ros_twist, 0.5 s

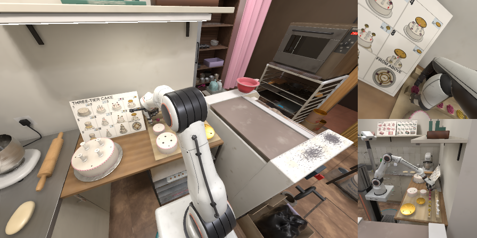R 748 92 969, 0 0 -100, 100 -8 0, 11, tips 22 42 176, 22 87 178, 9 62 99, -14 57 88, -30 56 79. Base. Camera 21 127 1599, 70 -26 -66, -35 -94 0

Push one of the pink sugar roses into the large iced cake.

twist: {linear: {x: -0.005, y: -0.005, z: 0.133}, angular: {x: 0.00, y: 0.00, z: 0.00}}
gripper: {position: 0.000}
thumb: {thumb_x: -0.002, thumb_y: -0.002, thumb_z: 0.001}
index: {index_x: 0.000, index_y: 0.000, index_z: 0.000}
middle: {middle_x: 0.000, middle_y: 0.001, middle_z: -0.011}
ring: {ring_x: 0.001, ring_y: 0.003, ring_z: -0.012}
little: {little_x: -0.002, little_y: 0.004, little_z: -0.009}
cmd_vel: {linear: {x: 0.000, y: 0.000}, angular: {z: 0.000}}
